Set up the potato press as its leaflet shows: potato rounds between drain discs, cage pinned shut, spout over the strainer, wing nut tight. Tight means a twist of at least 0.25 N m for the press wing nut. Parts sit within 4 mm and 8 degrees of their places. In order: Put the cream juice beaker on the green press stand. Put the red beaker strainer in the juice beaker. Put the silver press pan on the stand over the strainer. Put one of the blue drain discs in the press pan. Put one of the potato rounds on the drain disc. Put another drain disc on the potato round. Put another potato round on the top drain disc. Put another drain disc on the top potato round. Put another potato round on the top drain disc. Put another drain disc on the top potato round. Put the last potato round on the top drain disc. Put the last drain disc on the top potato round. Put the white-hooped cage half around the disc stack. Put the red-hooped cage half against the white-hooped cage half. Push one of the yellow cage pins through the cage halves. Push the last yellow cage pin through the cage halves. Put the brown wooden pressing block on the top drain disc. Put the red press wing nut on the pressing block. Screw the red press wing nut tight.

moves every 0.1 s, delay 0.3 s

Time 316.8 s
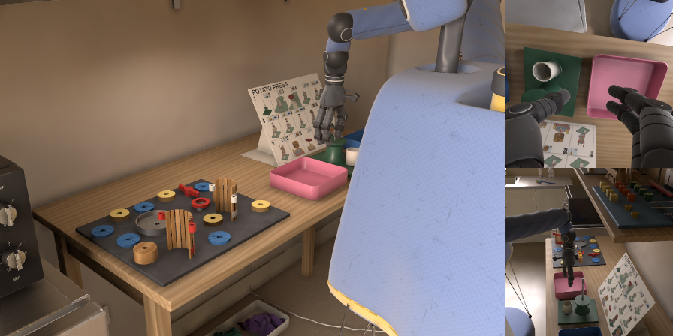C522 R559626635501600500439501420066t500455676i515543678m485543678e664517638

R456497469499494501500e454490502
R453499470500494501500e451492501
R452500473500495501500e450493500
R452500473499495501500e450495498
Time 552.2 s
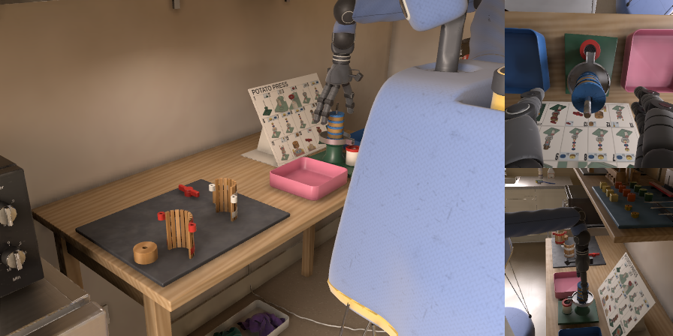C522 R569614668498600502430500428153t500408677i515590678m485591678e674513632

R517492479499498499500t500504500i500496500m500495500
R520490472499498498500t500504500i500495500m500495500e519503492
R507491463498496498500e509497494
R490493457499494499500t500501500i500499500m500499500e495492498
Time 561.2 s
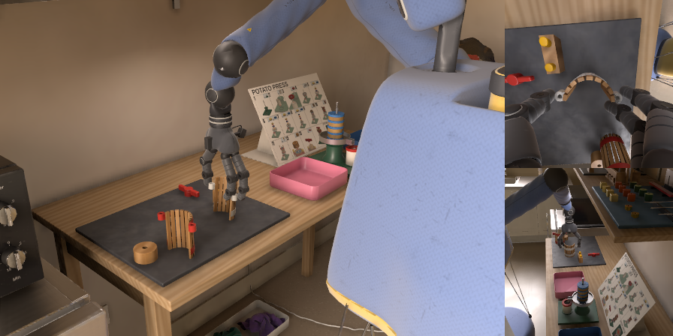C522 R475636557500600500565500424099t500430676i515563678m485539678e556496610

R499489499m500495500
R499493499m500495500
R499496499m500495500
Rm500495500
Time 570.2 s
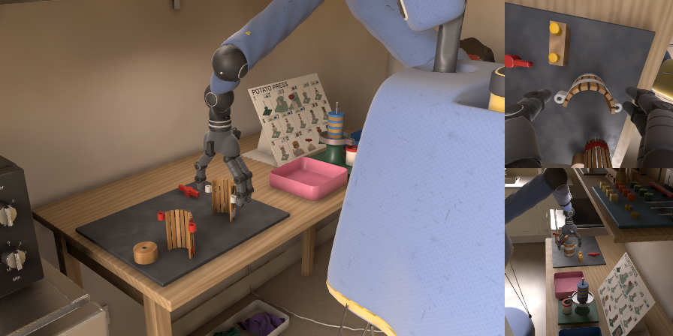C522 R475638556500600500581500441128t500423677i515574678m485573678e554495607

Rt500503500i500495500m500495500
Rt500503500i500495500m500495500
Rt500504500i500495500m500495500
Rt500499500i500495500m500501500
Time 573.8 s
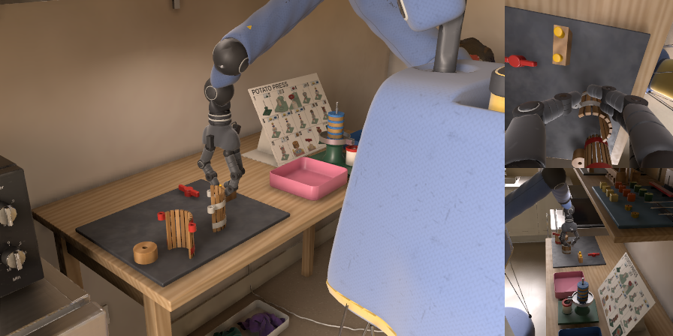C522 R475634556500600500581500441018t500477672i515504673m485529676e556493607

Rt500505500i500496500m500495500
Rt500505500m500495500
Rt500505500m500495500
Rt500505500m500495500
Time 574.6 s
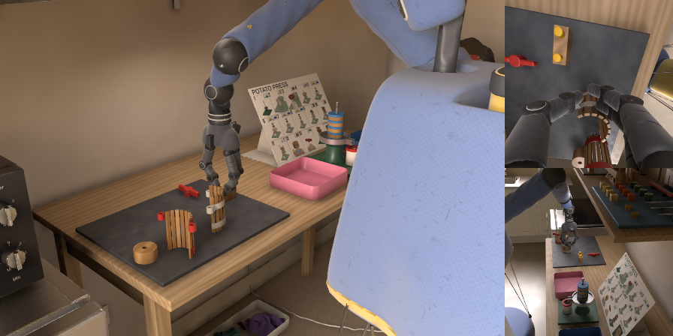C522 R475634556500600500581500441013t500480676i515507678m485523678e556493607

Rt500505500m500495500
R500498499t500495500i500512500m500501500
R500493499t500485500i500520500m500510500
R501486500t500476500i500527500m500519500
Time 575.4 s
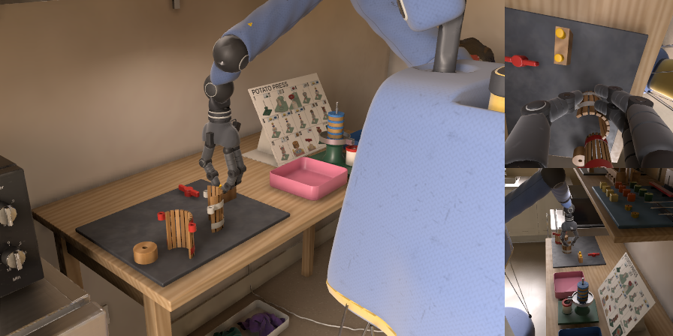C522 R475632556500600500581500441027t500474677i515523678m485524678e557491607

R491498487500517500500t500471500i500529500m500528500e489506498
R491499487500517500500t500481499i500521499m500521499
R492498487500517500500t500487499i500512499
R492499486500517500500
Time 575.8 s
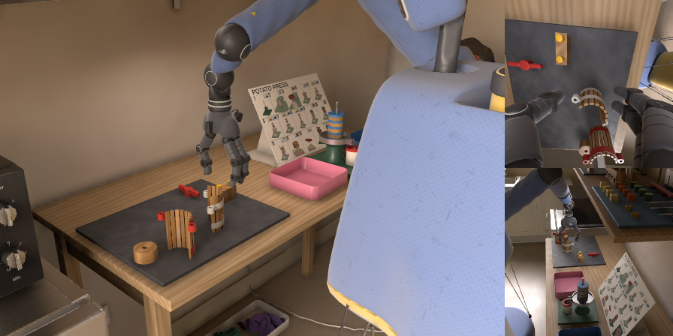C522 R474625555500600500574500433094t500441677i515557679m485557679e559488605

R492499486500517500500t500497500
R492499485500517500500t500500501
R492499485500517500500t500501500
R493500487500517500500e489505495
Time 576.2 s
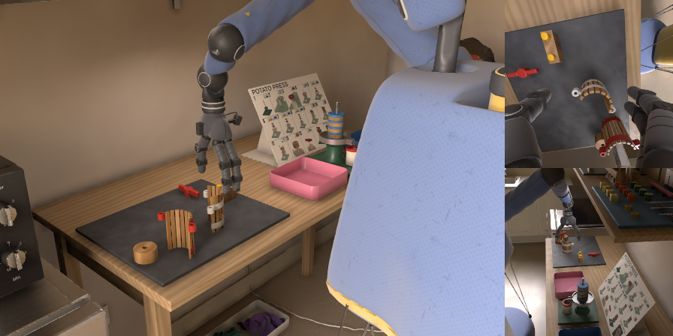C522 R471625550500600500555500416135t500420676i515577678m485577678e555491604

R495501489500516500500e490505496
R496504491500513500500
R498508494500510500500
R499509497500507500500
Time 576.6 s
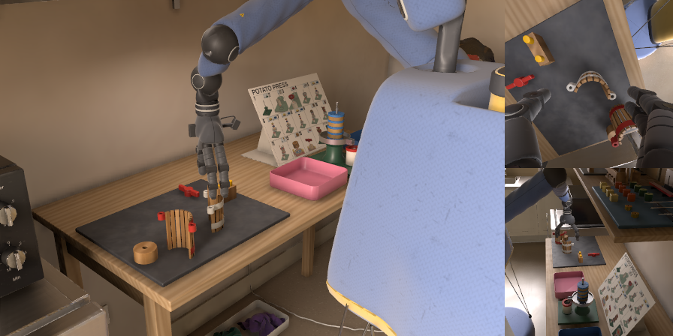C522 R468625545500600500532499405135t500421677i515578678m485578678e550493602

R500506498500504500500
hold
hold
hold
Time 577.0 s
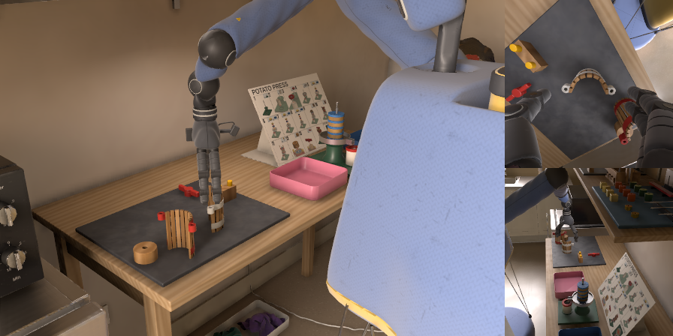C522 R467628542500600500517499401135t500421677i515578678m485578678e547496603

hold
R499501500500499500500t500505500i500495500m500495500
R500503501500498500500
R500507501500497500500t500501500i500499500m500499500
R501509501501497500500t500506501i500495501m500495501
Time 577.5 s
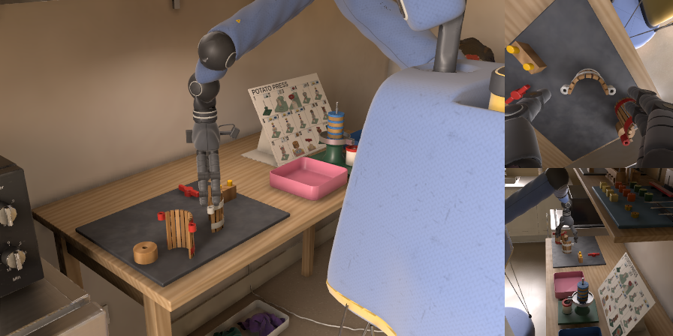C522 R467629542500600499516499401135t500421677i515578678m485578678e547497603

R501511500501498500500t500501500i500499500m500499500
R501512499500499500500t500503501i500495501m500495501
R501513499t500510501i500490501m500490501
R500512499t500499500i500501500m500501500
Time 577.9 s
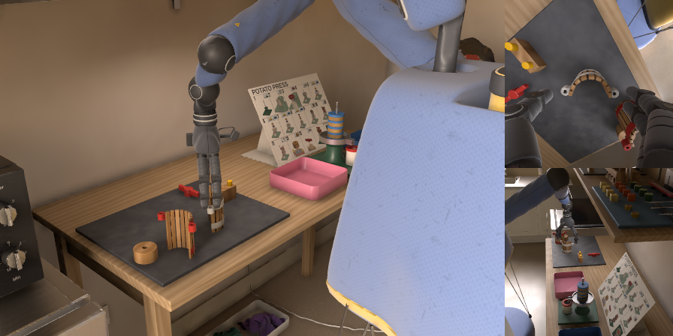C522 R467632543500600500519500402127t500425677i515574678m485574678e546498603

R500510499t500497499
R500507499
hold
hold
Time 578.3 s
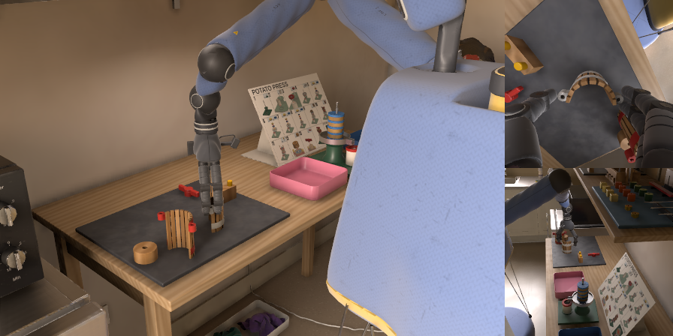C522 R467637543500600499520499402112t500432678i515566679m485567679e544502605

hold
R500499498
hold
hold
hold
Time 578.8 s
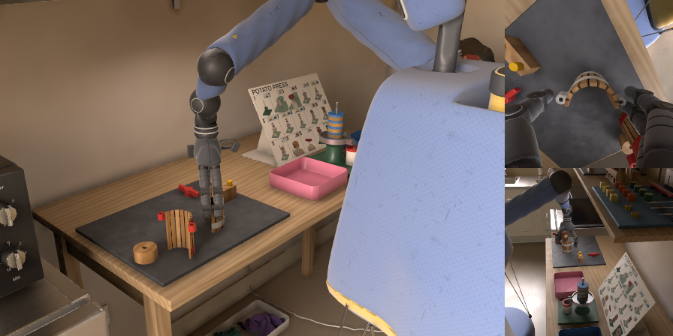C522 R467639543500600499520499402124t500426677i515572678m485572678e543503605

Rt500511500i500493500m500493500
Rt500513500i500489500m500489500
Ri500489500m500489500
Rt500499500i500501500m500501500
Rt500506501i500495501m500495501
Rt500517501i500488501m500488501
Rt500526499i500480500m500480500
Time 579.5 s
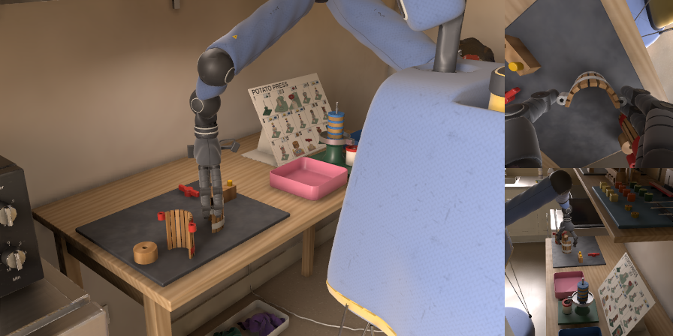C522 R467639543500600499520499402106t500436677i515564678m485564678e543503605

Rt500523498i500481499m500481499
Rt500515497i500486498m500485498
Rt500509498i500494499m500489499
Rt500504499i500499499m500493499
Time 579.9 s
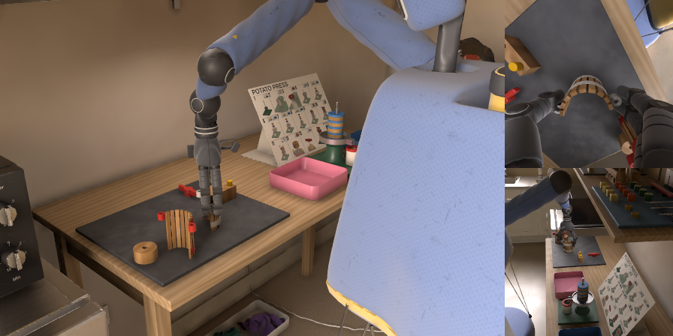C522 R467639543500600500520499402084t500449678i515555679m485555679e543503605

Rt500501500i500503500m500496500
Rt500499500i500505500m500497500
Rt500498500i500505500m500498500
Rt500497500i500506500m500499500
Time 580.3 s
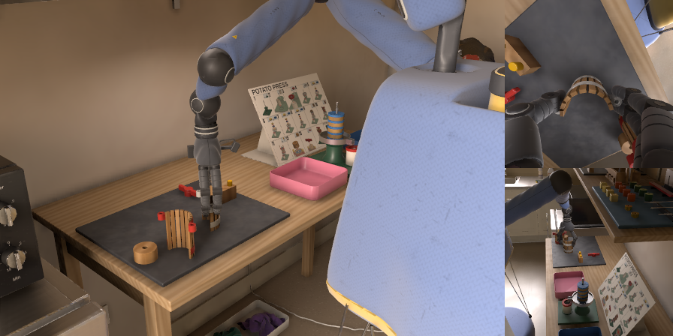C522 R467639543500600499520499402080t500450677i515550678m485554678e543503605

Rt500497500
Rt500497500m500501500
Rt500501500i500497500m500497500
Rt500497500i500502500m500504500
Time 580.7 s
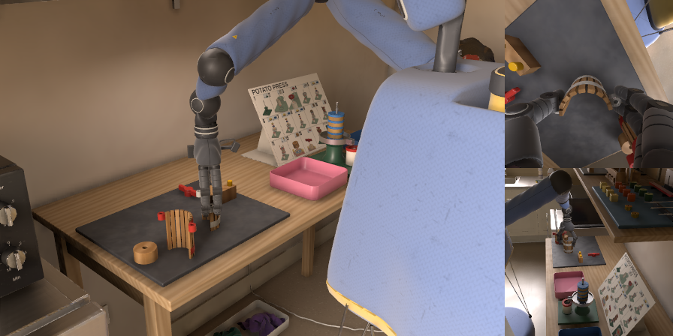C522 R467639543500600499520499402086t500447677i515555678m485555679e543503605

Rt500505500i500494500m500496500
Rt500508500i500493500m500494500
Rm500492499
Rt500507499i500494499
Rt500507499m500493499
hold
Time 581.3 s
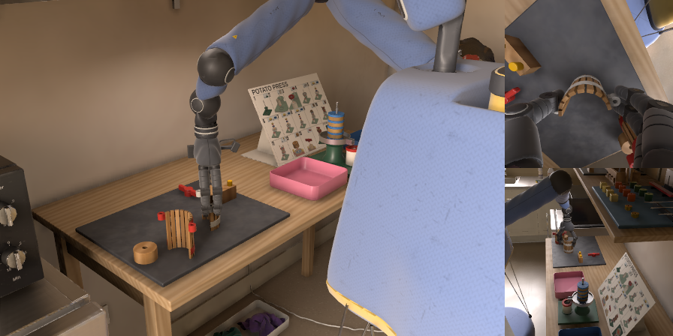C522 R467639543500600500520499402085t500447677i515553678m485554679e543503605

Ri500497500
Rm500493500
hold
hold
R500498499
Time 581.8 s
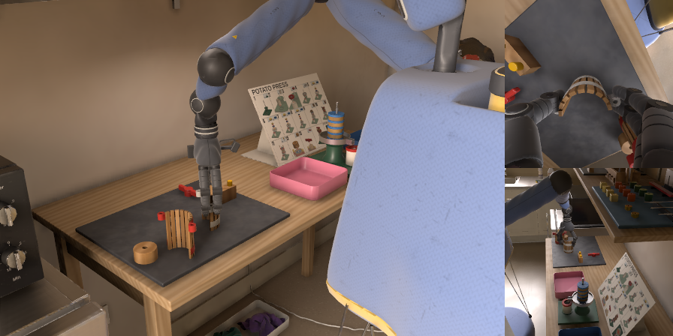C522 R467639543500600499520499402082t500448677i515550678m485553678e543503605

R500496499
R500495498e501496497
R500495498e500496497
hold
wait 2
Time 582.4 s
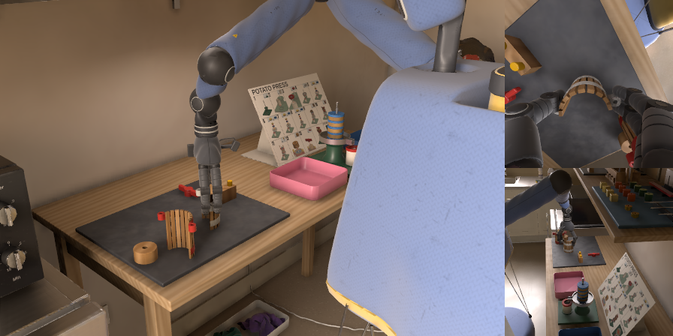C522 R467638543500600499520499402082t500448677i515550678m485553678e544502605

hold
hold
R500493499
R501488500500499500500
R502482501500498500500
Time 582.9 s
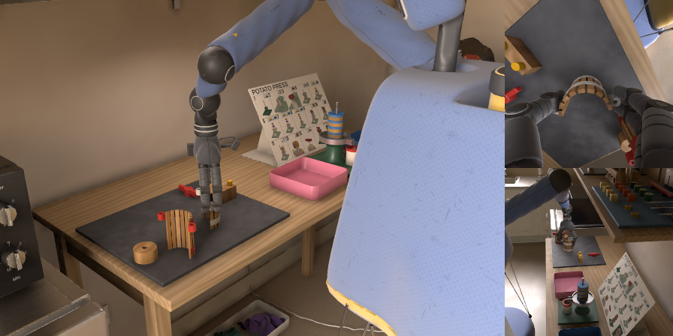C522 R467638543500600500520499402082t500448677i515550678m485553678e544501604

R503478502
R503472502501498500500
R505469504501497499500e516482496
R508471509501494500500e520481499
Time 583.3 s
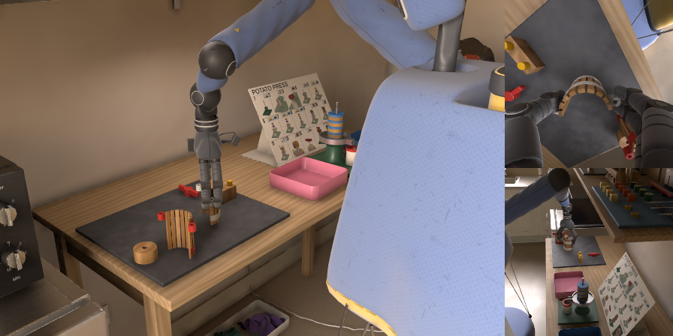C522 R467634544500600499521499402082t500448677i515550678m485553678e546499604

R512477515501491500500e523484503
R515485520501488500500e523488505
R516491522501486500500
R516494522502485500500
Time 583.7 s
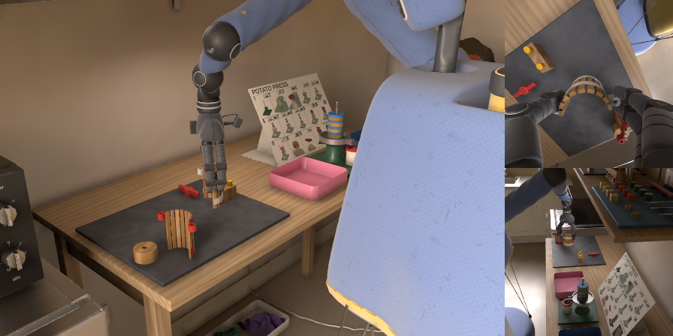C522 R470622547500600500526500403082t500448677i515550678m485553678e553492604

R515494524503485500500
R515494523502486500500
R516494521502486500500e522492506
R517494522502486500500e521491504
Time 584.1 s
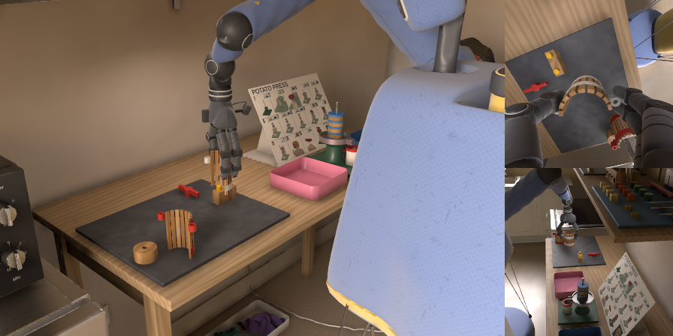C522 R476618556499600502544502410082t500448677i515550678m485553678e564487607

R516493523503486500500e522492505
R516495523502486500500e522496507
R516496523502486500500e523497507
R516495523502485500500e523496506
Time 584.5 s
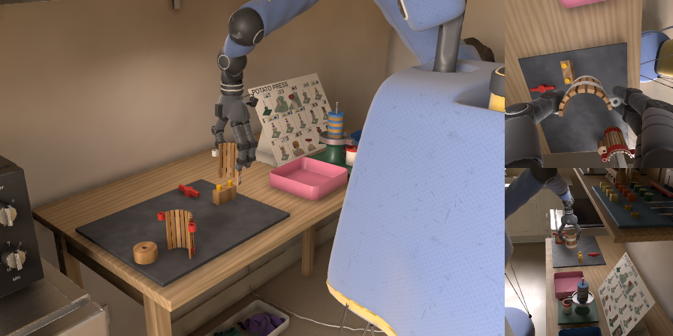C522 R482616566498600504562504422082t500448677i515550678m485553678e573483609

R516494523503485500500e524497506
R516493523503486500500e525497506
R516492523502486500500e526497506
R516492523502486500500e527497506
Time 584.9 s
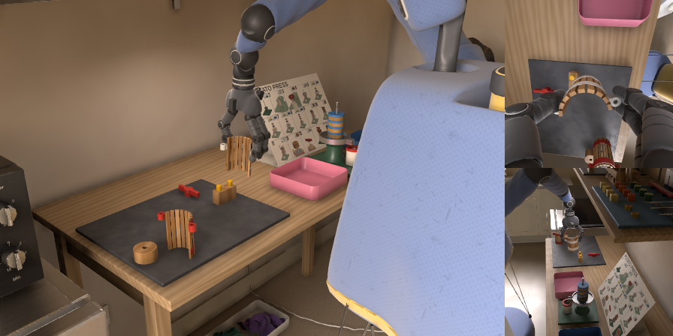C522 R489614577497600506577507437082t500448677i515550678m485553678e583481612

R517494522502486500500e526499506
R517495521502485500500e527500506
R516495521502486500500e525500506
R515494522503486500500e526500506
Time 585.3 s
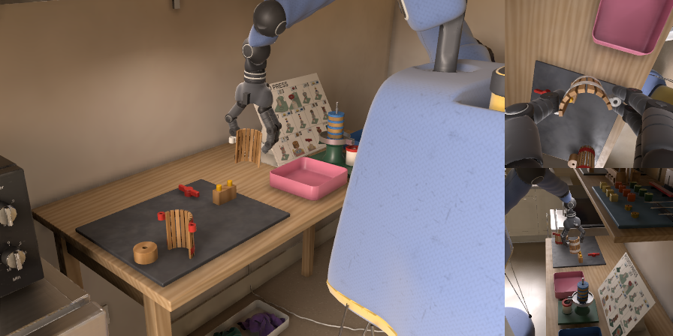C522 R496612587495600508588508454082t500448677i515550678m485553678e595479614

R515492523503486501500e527500506
R515493523502486500500e528503508
R516494524502486500500e529512515
R517495525503485500500e530519520
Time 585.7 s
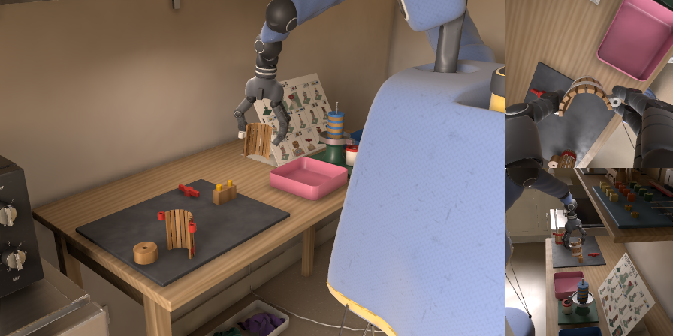C522 R502610597492599509596510474082t500448677i515550678m485553678e606479616

R517494526503486500500e531518517
R519495528503486500500e531522519
R521497530504486499500e532523518
R521497532504487499500e531516512
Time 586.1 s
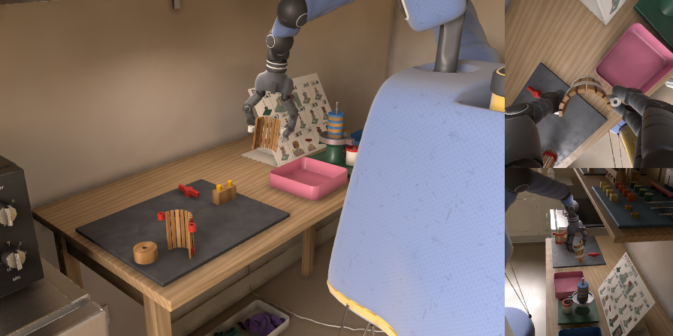C522 R509608607489599510599511495082t500448676i515550678m485553678e618483622

R520496533504487499500e530512507
R519493533504487499500e531520512
R520494532505486499500e531524513
R520496533505487499500e530519509
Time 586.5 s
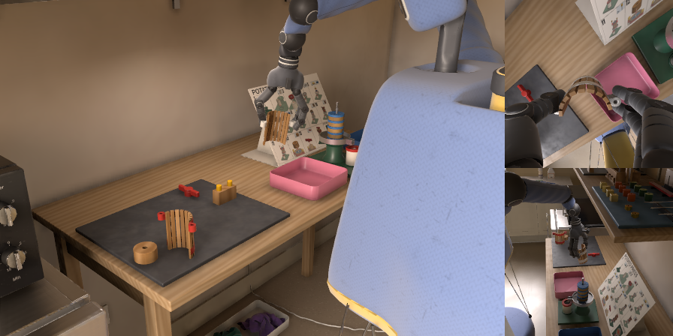C522 R517607621487599511598511516082t500448676i515550678m485553678e631490628

R520496534504487500500e529512504
R519496534504487500500
R519496534505487499500
R519497534505487499500
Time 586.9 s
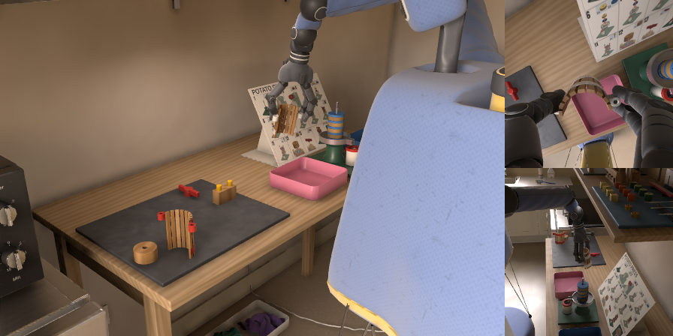C522 R526605636485598514593509536081t500448676i515550678m485553678e644498632

R519496533504487499500e526512500
R522496531503491500500e526512499
R525497529502496500500e526513499
R527498528e524514500
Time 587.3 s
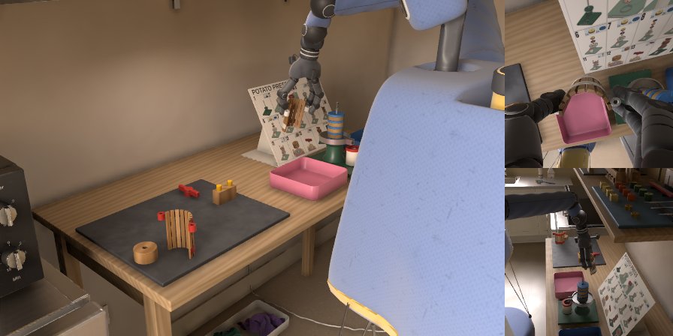C522 R533605651483597516584506554081t500448676i515550678m485553678e655502633

R527498529e523514500
R527498528e522513500
R527499527500502500500e520513500
R527500522499503499500e517512500
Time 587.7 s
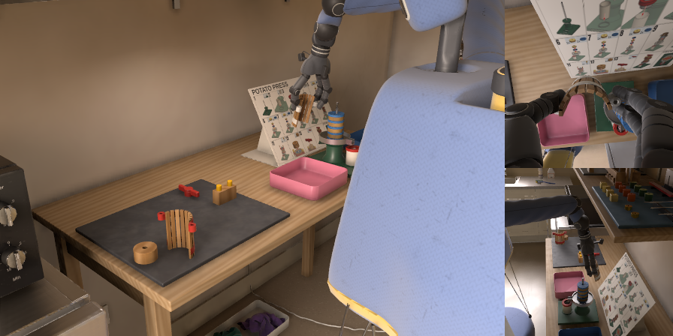C522 R543604664481597517579505561081t500448676i515550678m485553678e666507632

R526503517498504498500e512511500
R523505508497504497500
R519506499496503496500
R514505494497502495500
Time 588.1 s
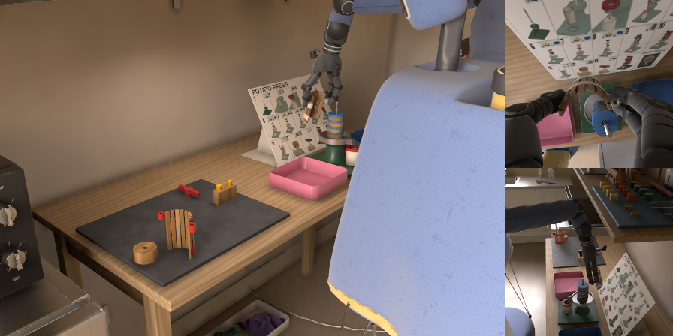C522 R555604676482597516581506559081t500448676i515550678m485553678e674512632

R509503493498501496500
R504501494499500497500
hold
hold
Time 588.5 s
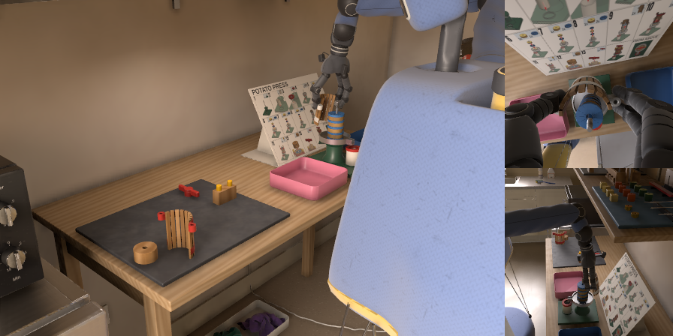C522 R563607677487598512583505555081t500448676i515550678m485553678e676514631

hold
hold
hold
hold
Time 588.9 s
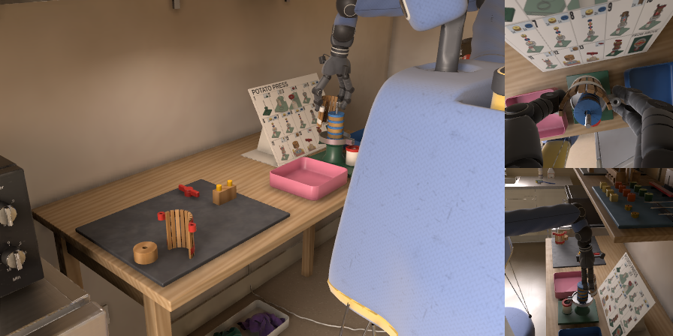C522 R564608676489599511583503555081t500448676i515550678m485553678e676513632

R500497498
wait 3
R500500498499500500500
R501502497498500499500
R503505495498500498500
R504506494498500497500
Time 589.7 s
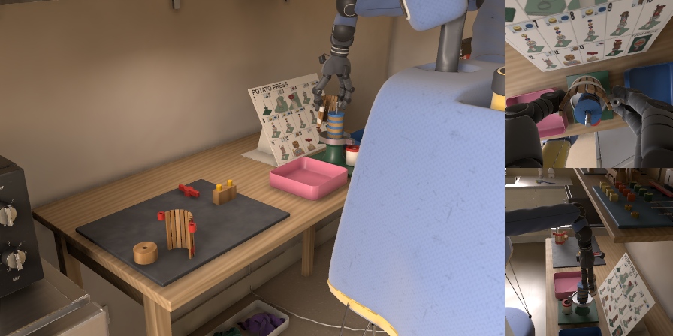C522 R564608676489599511583503555081t500448676i515550678m485553678e676513631

R505506494498500497500
R504506494497500497500
R504507493497500497500
R504507494497500496500
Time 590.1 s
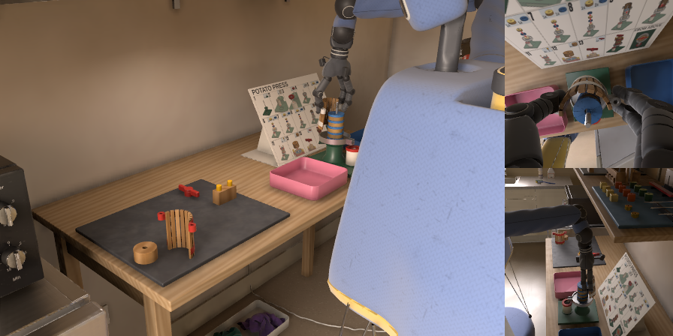C522 R565610675492599508583503555081t500448676i515550678m485553678e674513632

R503507494497500497500e492498502
R502506495497500497500
R502505495
R502503497499500498500
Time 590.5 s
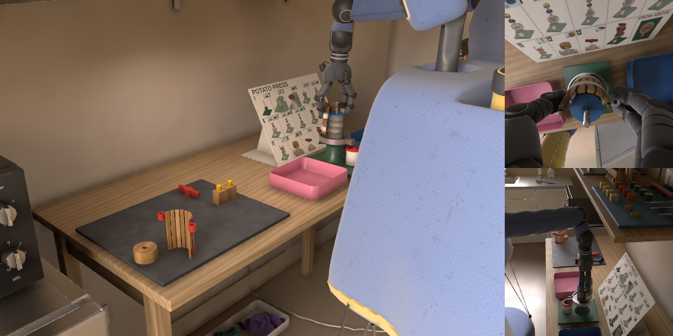C522 R568614673497600504583501555081t500448676i515550678m485553678e672513633

hold
hold
hold
hold
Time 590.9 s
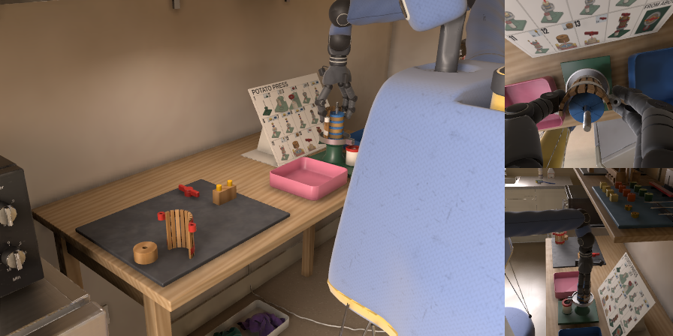C522 R569617671500600501583500555081t500448676i515550678m485553678e669512633

hold
R501500498
R501501498
R501502498
R500502498
R500501499
R500501499
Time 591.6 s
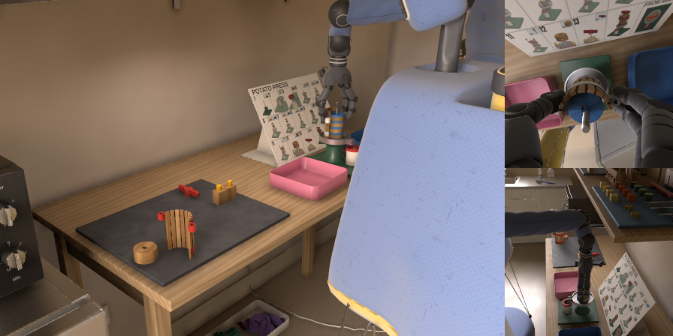C522 R569617671500600500583499555081t500448676i515550678m485553678e669512634

R500501499
R500501498
hold
hold
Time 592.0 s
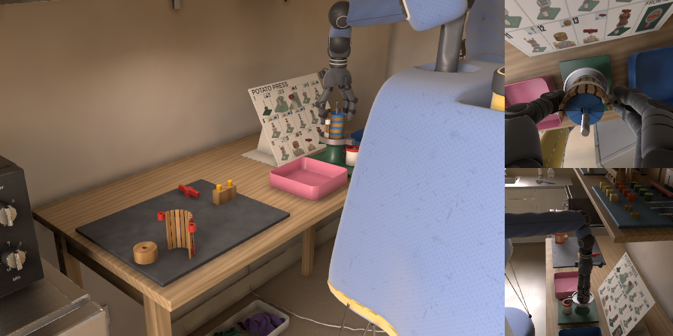C522 R569619671500600500583499555081t500448676i515550678m485553678e669513634

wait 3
R500499499t500503500i500499500m500496500
Rt500499500i500499500m500499500
R500499499t500498500i500502500m500502500
Rt500497500i500503500m500503500
Rt500497500i500505500m500504500
Rt500492500i500510500m500508500
Rt500485500i500520500m500518500
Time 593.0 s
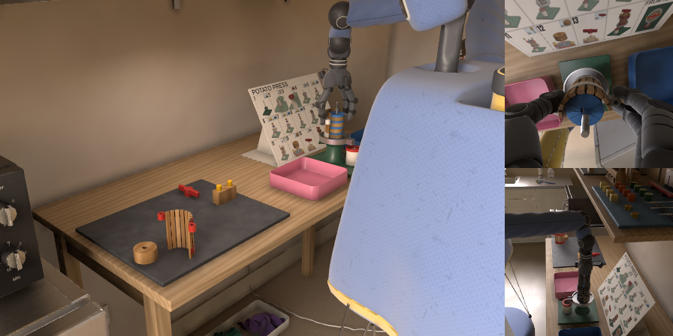C522 R569619672500600501584499555084t500446676i515550678m485555678e669513634

Rt500478500i500525500m500523500
Rt500475500i500521500m500523500
Rt500480500i500515500m500518499
Rt500488500i500512500m500509500
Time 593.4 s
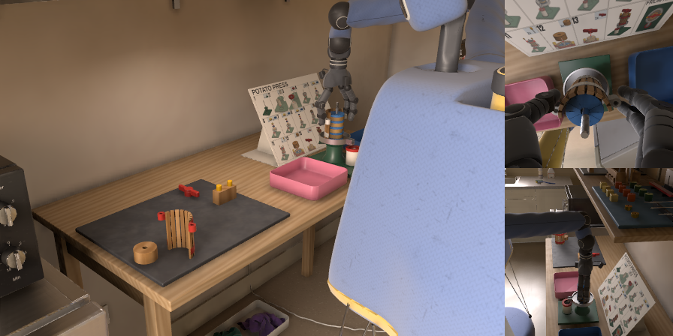C522 R569619672500600500583499555108t500436677i515565678m485567679e669513634

Rt500496500m500503500
Rt500497500i500504500
Rt500499500
R500497498t500499500
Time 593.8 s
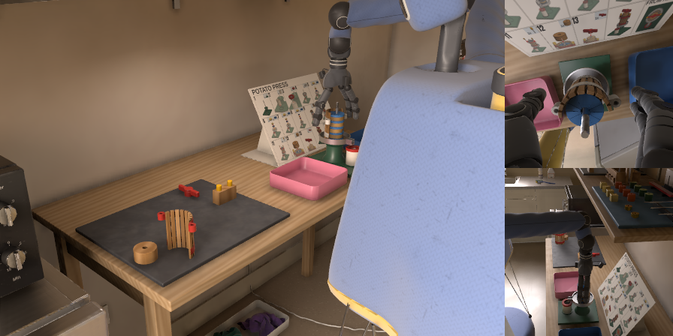C522 R569619672500600500583500555153t500412677i515586678m485589678e669513634

R504494494501500501500
R510489488501500502500
R516482480501500502500
R520477473501501501500e529503488
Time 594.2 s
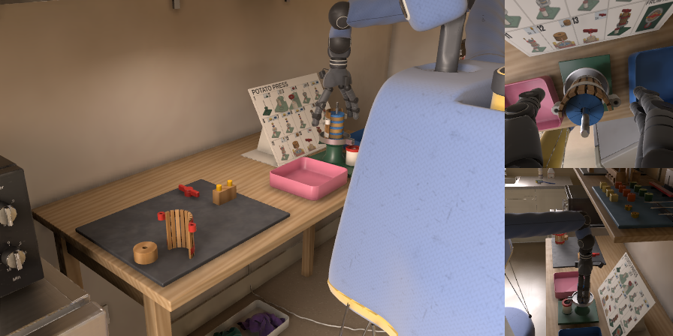C522 R569619671500600501583500555153t500411677i515589678m485589678e669513634

R523477465499503499500e528502487
R522481459498505498500e524500487
R506487456498507498500e509494492
R487492455498510498500e492488498
